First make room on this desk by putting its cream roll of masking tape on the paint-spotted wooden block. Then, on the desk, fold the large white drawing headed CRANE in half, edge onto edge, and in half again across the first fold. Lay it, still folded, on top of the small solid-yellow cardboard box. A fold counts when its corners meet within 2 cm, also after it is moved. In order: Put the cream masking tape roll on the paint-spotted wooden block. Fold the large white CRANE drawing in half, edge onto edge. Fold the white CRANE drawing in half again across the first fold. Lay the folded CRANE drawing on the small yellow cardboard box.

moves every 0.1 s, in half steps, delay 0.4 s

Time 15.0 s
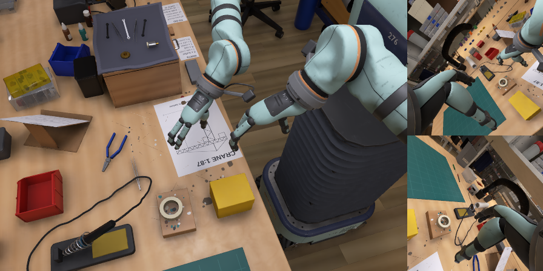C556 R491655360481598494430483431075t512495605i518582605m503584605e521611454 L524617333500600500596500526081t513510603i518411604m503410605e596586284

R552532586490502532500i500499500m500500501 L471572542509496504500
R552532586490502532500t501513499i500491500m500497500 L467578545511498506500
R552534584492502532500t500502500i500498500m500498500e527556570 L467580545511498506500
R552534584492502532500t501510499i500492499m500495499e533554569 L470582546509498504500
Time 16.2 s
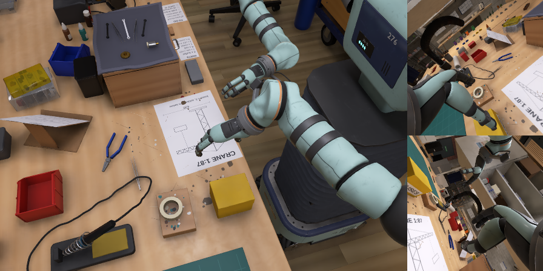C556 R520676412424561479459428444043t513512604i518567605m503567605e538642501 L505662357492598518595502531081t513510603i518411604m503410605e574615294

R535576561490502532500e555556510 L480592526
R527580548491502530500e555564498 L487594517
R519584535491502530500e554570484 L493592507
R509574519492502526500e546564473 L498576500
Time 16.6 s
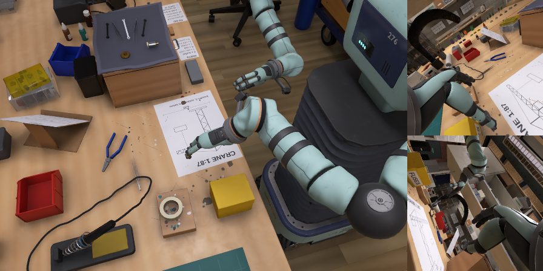C556 R529689428411538476477416450044t513511604i518567605m503567605e549651508 L498682365489597523595503532081t513510603i518411604m503410605e569629302

R501558508495504519500e535550469 L502558498
R500534502e520530478 L502532498
R502510500500500502500e507510493 L502510500
hold
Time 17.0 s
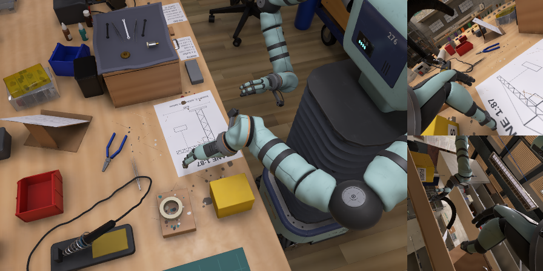C556 R533706436404515475497410457044t513511604i518567605m503567605e561666506 L496702368489597523595503532081t513510603i518411604m503410605e569641309

hold
hold
hold
R500498498
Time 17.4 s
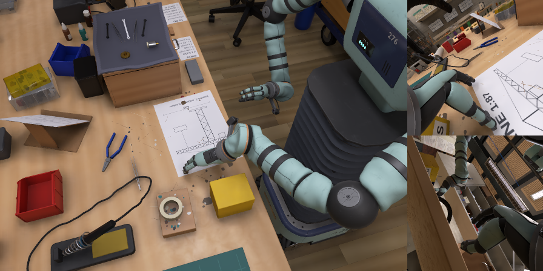C556 R533710436404511476501409458044t513511604i518567605m503567605e564670503 L496707368488597523595504532081t513510603i518411604m503410605e569644310

R499496496 L504492497
R501496496
hold
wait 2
Re513504504
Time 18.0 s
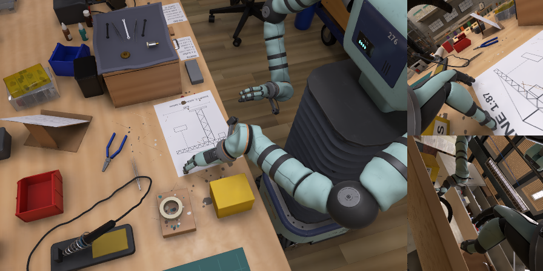C556 R532710436404511476500409458044t513511604i518567605m503567605e564670503 L496706368488597523595504532081t513510603i518411604m503410605e570643310

Re537510516
R502496500e555516523
Re563518521
Re568518514
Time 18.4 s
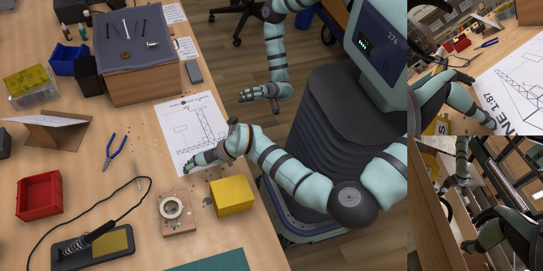C556 R532710436404511476500409458044t513511604i518567605m503567605e565670503 L496706368488597523595504532081t513510603i518411604m503410605e570643310

Re571518510
Re572518503
Re569518498
hold
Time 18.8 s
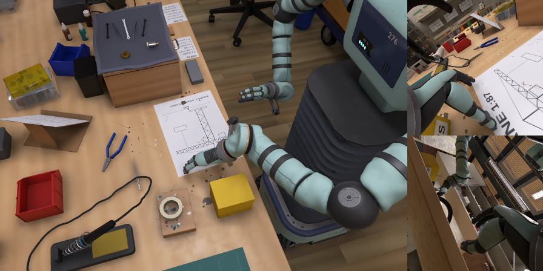C556 R532710436404511476500409458044t513511604i518567605m503567605e578673508 L496706368488597523595504532081t513510603i518411604m503410605e570643310

R502498500e516506497
hold
hold
hold
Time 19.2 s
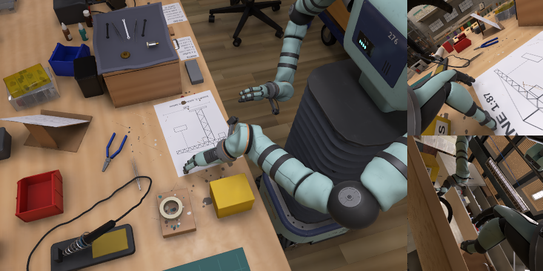C556 R533710436404511476500409458044t513511604i518567605m503567605e591676508 L496706368488597523595504532081t513510603i518411604m503410605e570643310

Le494488501
Le480462504
Le469440508
Le466434514
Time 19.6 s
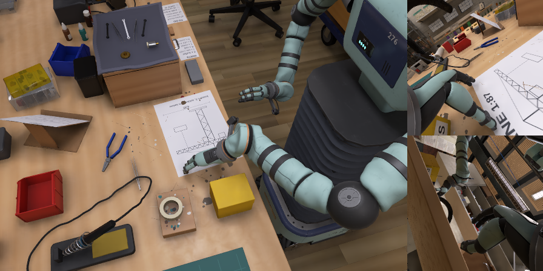C556 R532710436404511476500409458044t513511604i518567605m503567605e592677508 L496706368488597523595504532081t513510603i518411604m503410605e570643310

L502496500e467434520
Le468436526
Le478452524
hold
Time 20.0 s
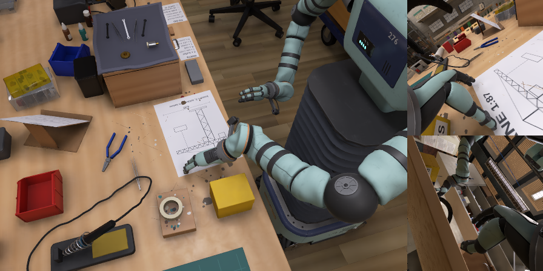C556 R532710436404511476500409458044t513511604i518567605m503567605e592676508 L496706368488596523595504532081t513510603i518411604m503410605e564632311

hold
hold
hold
hold
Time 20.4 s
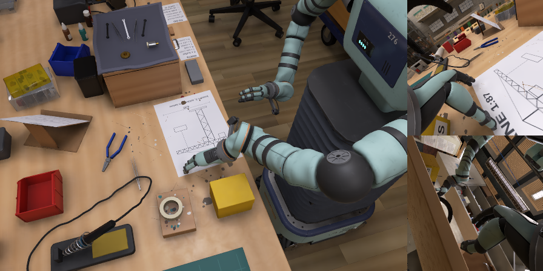C556 R532710436404511476500409458044t513511604i518567605m503567605e592676508 L496706368488596523595504532081t513510603i518411604m503410605e560623315

L500500500500502500500
L500504500500504500500
L500506502500506500500
L500506502500506500500
L500506500
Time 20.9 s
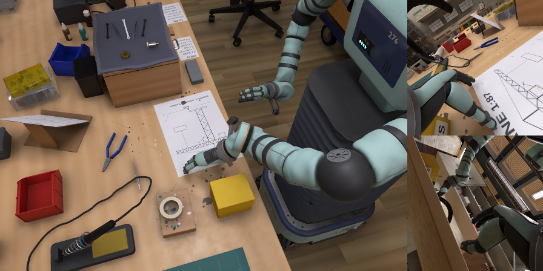C556 R532710436404511476500409458044t513511604i518567605m503567605e592676508 L496706368488597523595504532081t513510603i518411604m503410605e560623315

L502506500
L502506500
L502506500
L502496500
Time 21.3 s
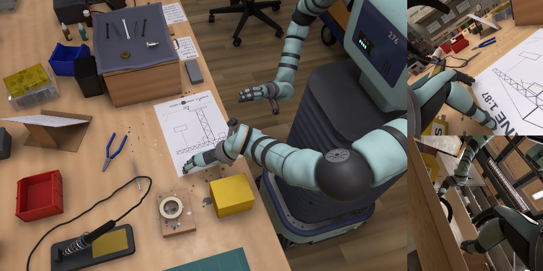C556 R532710436404511476500409458044t513511604i518567605m503567605e592676508 L496708368489597524596504528081t513510603i518411604m503410605e560624316

hold
hold
hold
hold
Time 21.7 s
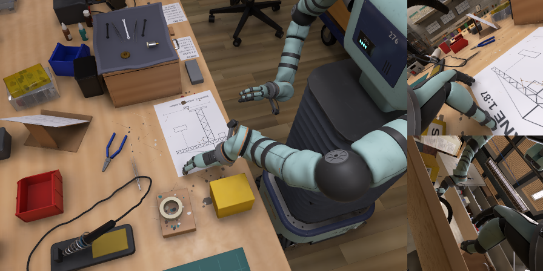C556 R533710436404511476500409458044t513511604i518567605m503567605e592676508 L496709368489597523596504528081t513510603i518411604m504410605e560625316

hold
L502502500
L502506500500500502500
hold
hold
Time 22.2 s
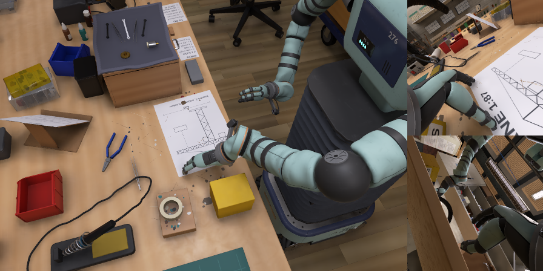C556 R532710436404511476500409458044t513511604i518567605m503567605e592676508 L496709368489597524596504528081t513510603i518411604m504410605e560625316

L502504500
hold
L502504500502502500500
L500504498502508500500
L495502495500516498500
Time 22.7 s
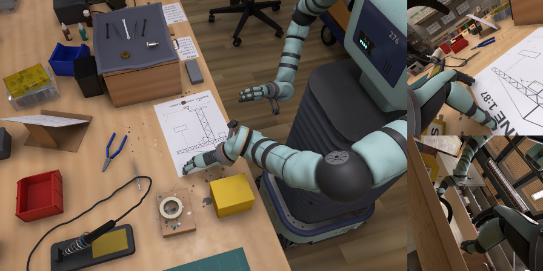C556 R533710436404511476500409458044t513511604i518567605m503567605e592676508 L496709368488596524596505528081t513511603i518411604m504410605e560626316

L493502493500522498500m500500501
L491502494502524500500t498500500
L490502492502524500500
L490502492500524498500t498499500
L493502493500524498500
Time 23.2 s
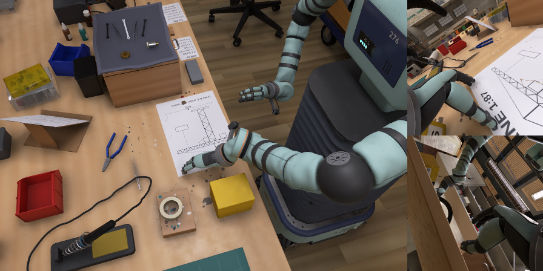C556 R533710436404511476500409458044t513511604i518567605m503567605e592676508 L495709368490597524598505521081t514511603i518411604m504411605e560624315

L493502495502520498500
L495502497502512498500
Lm499498500
L502504500
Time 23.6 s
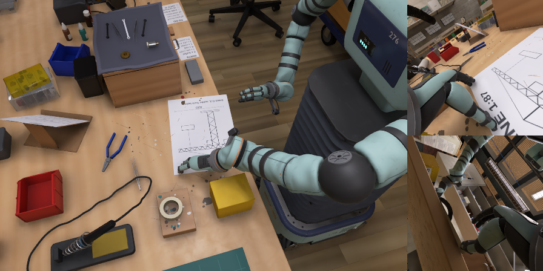C556 R533710436404511476500409458044t513511604i518567605m503567605e592676508 L493709366495597526600505503081t512511603i518411604m504411605e560622315

hold
R498498498t500503500i500497500m500497500 Lt500499500
R483500495t500505500i500495500m500495500 L504504499500500500500
R468502490500502500500t500505500i500495500 L504504499500500502500m499497500
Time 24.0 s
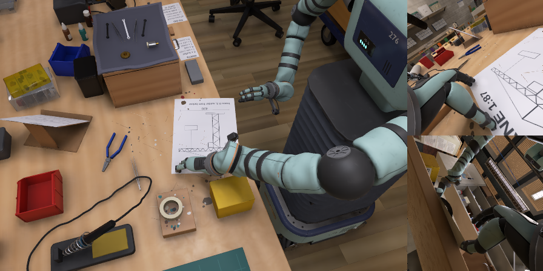C556 R533710436404511476500409458044t513511604i518567605m503567605e592676508 L492709366496596526600505496081t512510603i518411604m504411605e559621315

R461502489t500505500i500495500m500495500 Lt501500500
R461500489t500504500i500495500m500495500
R464500490t500504500i500495500 Lt500499500
R468500492t500504500i500495500m500495500 Lt500499500m499500500
R483498495t500504500i500495500m500495500 Lm500501500
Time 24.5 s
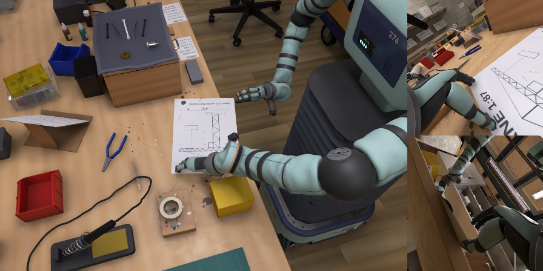C556 R528711434403511476500409458035t513515604i518563605m503563605e589678505 L492709366496596527600506496081t512511603i518411604m503409605e560622315

R496498499t500504500i500495500 Lt501498500
Rt500504500i500495500m500495500 Lt501497500m500502500
R502498500t500504500i500495500m500495500 Lt501496501
Rt500504500i500495500 Lt501495501
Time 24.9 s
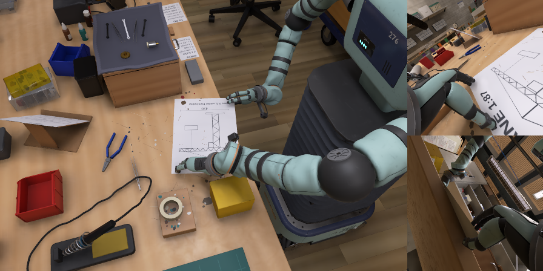C556 R520712432403511476500409458025t513520604i518557605m503558605e585678503 L492709366496596527600505495081t513510603i518411604m503408605e560622315

Rt500504500i500494500m500495500 Lm500502500
Rt499504500i500494500m500495500 Lm500502501
Rt499505500i500494500m500495500 Lm500503501
Rt500505500i500494499m500495500
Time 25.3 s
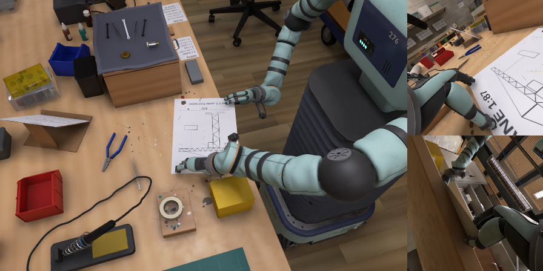C556 R520712432403511477500409458015t513524605i518551605m503552605e585678503 L492709366496596526600505495081t513510602i518411604m503409605e560622315

Rt500505500i500494499m500495500 Lt500496501
Rt500505500i500494499m500495500
Rt500505500m500495500
Rt500507500m500495500
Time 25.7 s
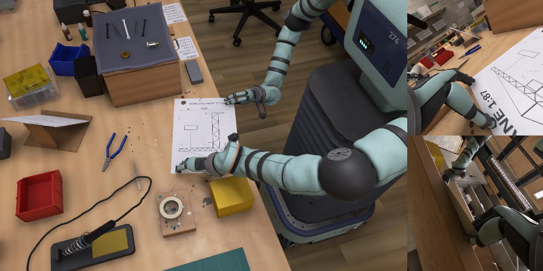C556 R520712432403511477500409458004t513529605i518545606m503546605e585678503 L492709366496596526600505495081t514509603i518411604m503410605e560622315

R500496500504500501500t500508500i500499500 Lt499496501
R502482498516500501500t501507498i499497499
R501468494530500499500t501513495i499491497m501495497
R501462492536500499500t502521493i498486494m501493496
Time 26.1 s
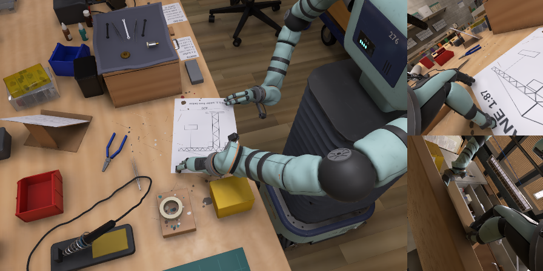C556 R520712432403511476500409458000t512531605i518543606m503541606e585678503 L492709366496596526600505496081t514509603i518411604m503410605e560622315

R502460487537500501500t502523492i498485494m501492496
R501460484537500501500
R500462480539500501500
R500464476539500501500
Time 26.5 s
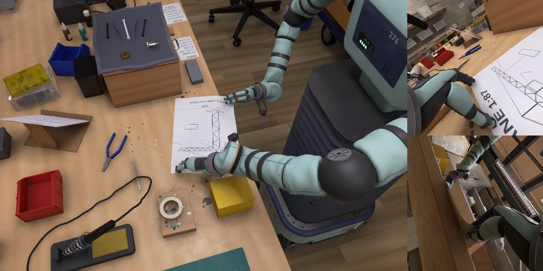C556 R520708432403515479499417444000t513532606i518542605m503540606e583673510 L492709366496596526600505496081t513509603i518411604m503410605e560622315

R501466471536500499500 Lm501503500
R501468469536500499500e478488504
R500470467537498501500 Lt499496501
R499472464537498501500
